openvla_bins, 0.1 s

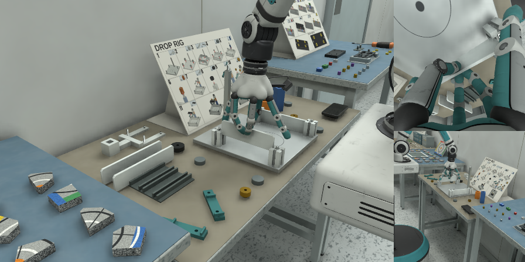R 133 -6 915, -7 94 35, -62 23 -75, 2, tips 0 -8 146, 98 -32 141, 6 8 146, -6 8 146, -89 -29 145. Base. Camera 471, 0 -91 -42

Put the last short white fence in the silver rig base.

128 129 129 128 128 128 15 128 128 128 128 128 128 128 128 128 128 128 128 128 128 128 128 128 128
